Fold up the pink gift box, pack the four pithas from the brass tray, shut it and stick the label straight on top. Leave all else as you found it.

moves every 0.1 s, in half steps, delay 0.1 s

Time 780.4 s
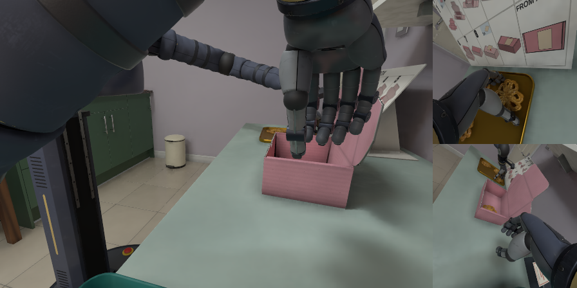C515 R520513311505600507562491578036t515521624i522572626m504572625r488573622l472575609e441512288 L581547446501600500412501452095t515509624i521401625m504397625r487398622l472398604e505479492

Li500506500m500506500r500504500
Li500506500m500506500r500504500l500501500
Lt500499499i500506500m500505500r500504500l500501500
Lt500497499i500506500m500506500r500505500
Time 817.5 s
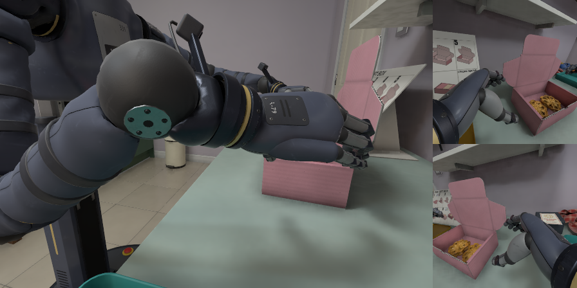C515 R526519322541562567591467475083t515498624i521596626m504596625r487596622l473597606e421542317 L558519416491562422414534538089t515505624i521401625m504402625r487401622l472401605e483489515

Lt510495502i501494499m500498500
Lt539471499i502480492m500485499r500493499l499499499
Lt557443484i504468484m500471495r498478494l497496498
Lt546421464i505464475m501460487r497470489l491483488
Lt507418453i504475480m501461479r496470484l489477482
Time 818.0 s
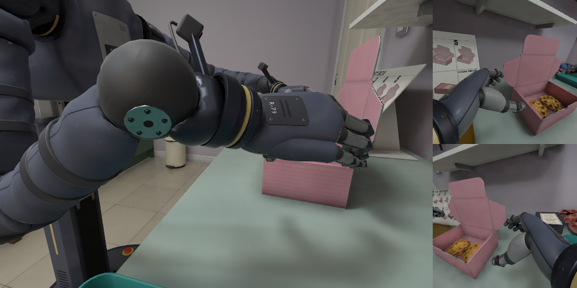C515 R526519322541562567591467475083t515498624i521596626m504596625r487596622l473597606e421542317 L558519416491562422414534538082t553481623i523382618m504386624r487392620l472401605e483489515

Lt485444465r497475481l491483485
Li501495495m500489490
Lt490492495m500497496l498497496
Lt494496498l499495494
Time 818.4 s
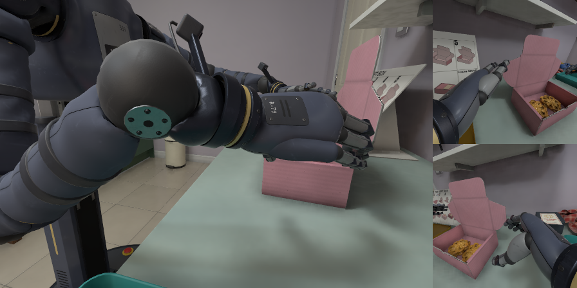C515 R526519322541562567591467475083t515498624i521596626m504596625r487596622l473597606e421542317 L558519416491562422414534538033t562400577i527357598m505348604r483358600l462382591e483489515

Rt510506502i500506498m500502500 Li500499498l499495494
Rt541529497i502520493m500514500r500507499l499501499 Ll499496495
Rt557557482i503532485m500533495r498520495l497504498
Rt545577462i505537477m500543486r496538484l492517489 Li500499498
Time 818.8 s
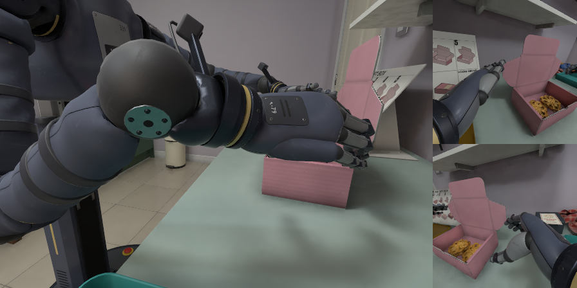C515 R526519322541562567591467475081t529505626i522603624m504600626r487597622l472597606e421542317 L558519416491562422414534538030t556396575i527357598m505347602r482356598l461379588e483489515

Rt504579453i504526481m501537482r496535483l489525481
Rt485553466r497522486l490522481
Rt482527481i501506493m500510491r499510491
Rt492508494m500507493r499507493
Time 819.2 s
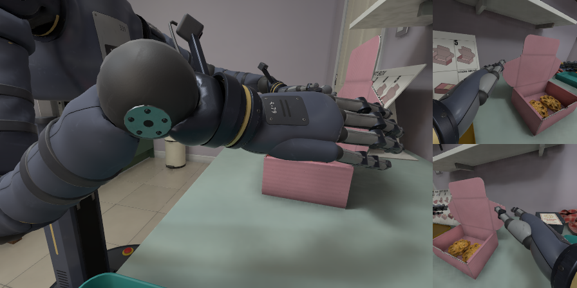C515 R526519322541562567591467475034t567595580i527640601m504647609r483638605l463617593e421542317 L558519416491562422414534538029t556396575i527359600m505347602r482356598l461380588e483489515

Rt494503499l499503496
R504500501t496502500i500501499 L503500496
R512500502t497501501r500501499 L508500491
R520500504 L515500485
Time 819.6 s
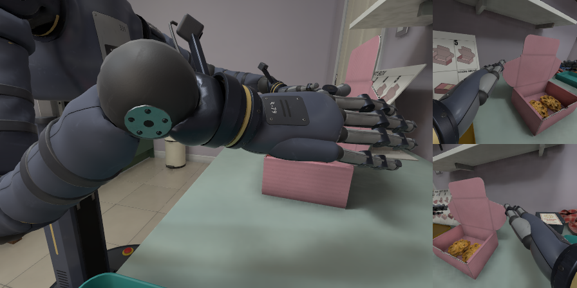C515 R526519322541562567591467475030t556603574i527643597m504653602r482644598l461620589e421542317 L559519416491562422414534538029t556396575i527359600m505347602r482356598l461380588e484489515

R527500506t500501500 L521502480
R529498508 L523502476
R529498510t501500499 L523500478
R524498511t499501500e524498513 L515500479
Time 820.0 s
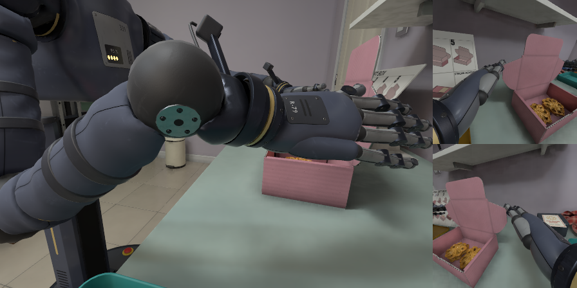C515 R531519324541562567591467475030t556603574i527643597m504653602r482645598l461620589e425541318 L563519411490562422414534538029t556396575i527359600m505347602r482356598l461380588e487491510

R520500510 L506498479
R514498511t500500501 L503500484
R506500509t501499500 L499500487
R501500506t501500500 L498500491
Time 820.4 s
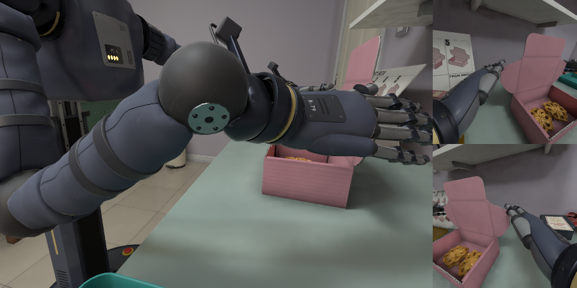C515 R536519326541562567591467475029t556604574i527643597m504653602r482645598l461620589e430540319 L565519407491562422414534538029t556396575i527359600m505347602r482356598l461380588e490491507

R499500504t497501500
Rt494502500
Rt496501500
Rt500501500
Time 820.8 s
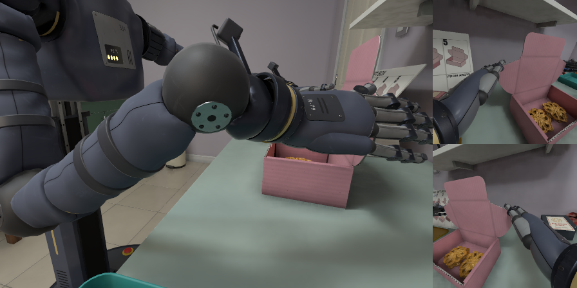C515 R536519327541562567591467475029t555604574i527643597m504653602r482645598l461620589e430541320 L565519406491562422414534538029t556396575i527359600m505347602r482356598l461380588e491491507

R498500502 L498500502
R495502503 L494502501
R493502505 L492502500
R491500506t501499500 L490500500
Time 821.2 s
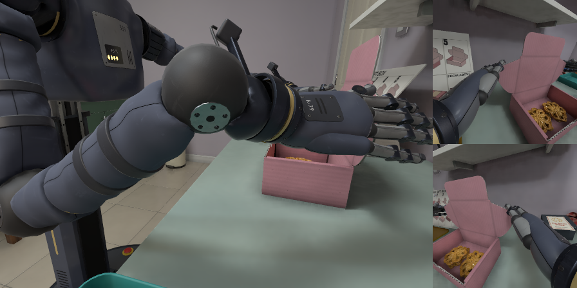C515 R536519327541562567591467475029t555604574i527643597m504653602r482645598l461620589e429541320 L564519406491562422414534538029t556396575i527359600m505347602r482356598l461380588e491491507

R491500506 L487500501
R489500504 L487500501
R489500504 L489500504
R489500504 L489500504i500499498
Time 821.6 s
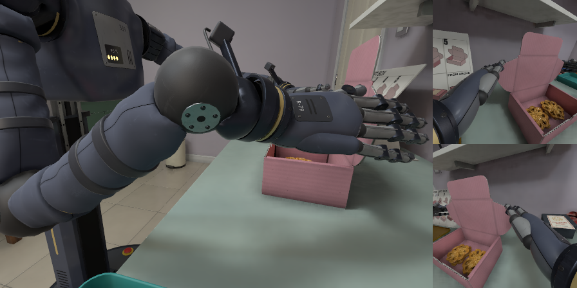C515 R534519328541562567591467475029t555604574i527643597m504653602r482645598l461620589e428541321 L562519406491562422414534538029t556396575i527359600m505347602r482356598l461380588e489490509

R489500504 L487500503i500498497
R489500504 L487500501i501497496
R491500504 L490500500i501497495
R493500505 L492500500i501497495
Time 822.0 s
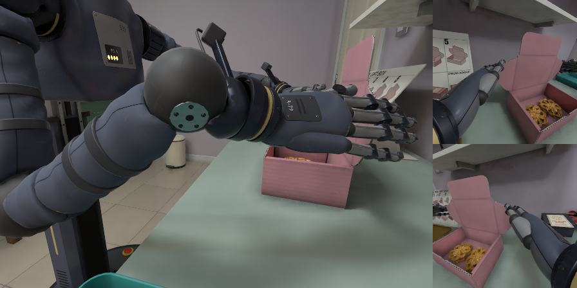C515 R531519329541562566591467475030t556604574i527643597m504653602r482645598l461620589e425542321 L559519407491562422414534537029t556396575i526359600m505347602r482356598l461380588e488490510

Li501497495
Li501497495
Li501497494
Li501498494
Li501497494
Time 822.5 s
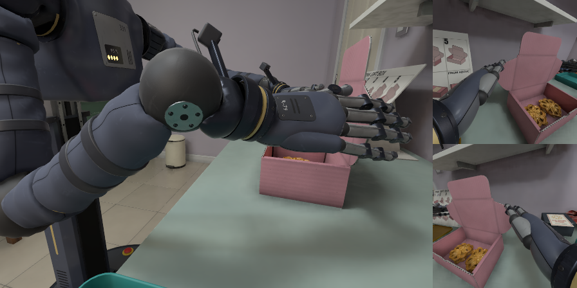C515 R531519330541562567591467475030t556604574i526644597m504653602r482645598l461620588e425542322 L558519407491562422414534538029t556396575i526357598m505347602r482356598l461380588e487489511

R498500502 L496498501i500499498
R495500503e490500490 L494498501i500501502
R493500505e485498483 L492500500i500502503
R493500507e483498482 L490500498
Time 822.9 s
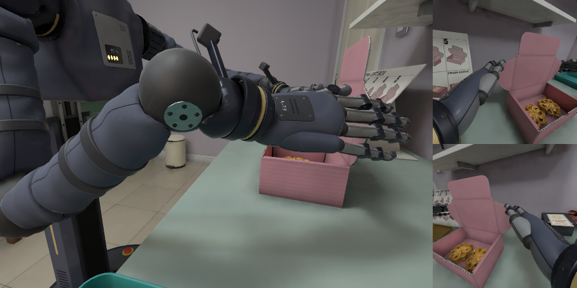C515 R530520330541562567591467475030t556604574i526644597m504653602r482645598l461621588e424542321 L558519407491562422414534538031t556396575i527355594m505347602r482356598l461379588e487489511

R490500508 L488500500i500501501
R488500508l500502497 L484500501i500500501
R486500509 L482502500
R485498511i502499501 L482502500i501501502
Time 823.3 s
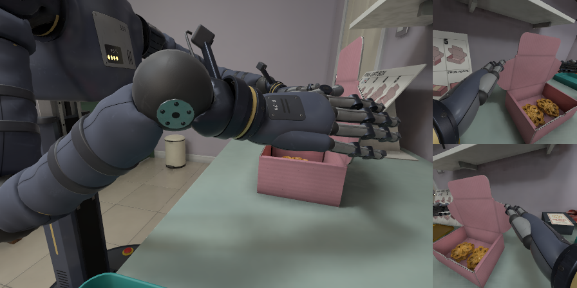C515 R528520331542562566591467474030t556604574i526644596m504653602r482645598l461621588e421542319 L555519408491562422414534537030t556396575i526356595m505347602r482356598l461379588e486488513

R487498512 L482500498
R489500512i503499502 L482500496
R491500514i503498503 L482502496
R492500517 L484504497i502503504
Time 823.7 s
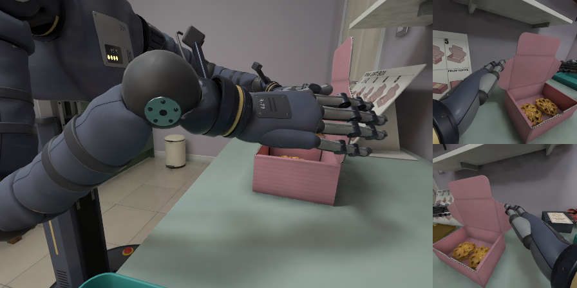C515 R525519333542562566591467474031t556604574i525645595m504653602r482645598l461621588e418543320 L552519408492562422414535537031t556396575i526354594m505347602r482356598l461379588e484487515

R493500515 L487504495
R496502511i503497504 L491504494
R498504508 L493504494i500504505
Ri504496505 Li500505505
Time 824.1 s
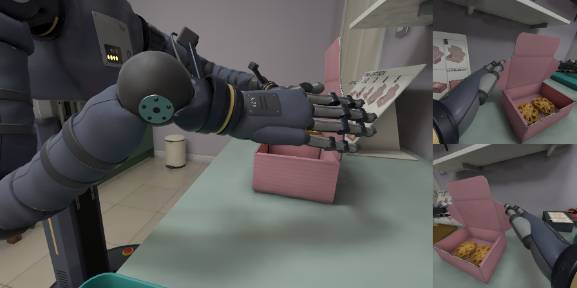C515 R524519335543561566590466473031t556604574i526646594m504653602r482645598l461621588e417544322 L549519407492562422414535536031t556396575i527354593m505347602r482356598l461379588e484486516

R501502506i504495505 Li500505505
Ri504494506 L498506498i500505505
Ri503495504 Li500505506
Ri503497502 Li499505506
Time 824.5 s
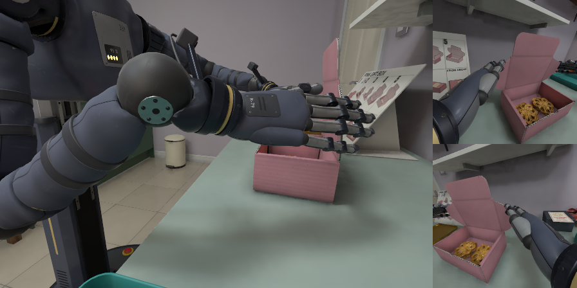C515 R523519336543561567590466473030t556604574i527643597m504653602r482645598l461621588e416544322 L549519407492562422414535537030t556396575i527356596m505347602r482356598l461379588e484486516

Li499505506
R502500502i502499501 L498504500i499504505
R503500496i502500501 L502504502
R502500492 L505502507e502492500
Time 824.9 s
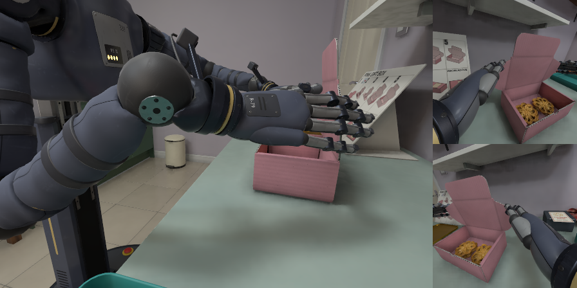C515 R523519336542562567591467474029t556604574i528642597m504653602r482645598l461621588e417544322 L549518408492561422414535537029t556396575i527357598m505347602r482356598l461379588e484486516

R505502487i501499502 L508500512i499503503
R508502483498500500500l499502497 L513498517502500502500i498503503
R509502486498504500500 L515500517502496502500
R512502490500506500500i498501499 L514500511500494500500i498501500
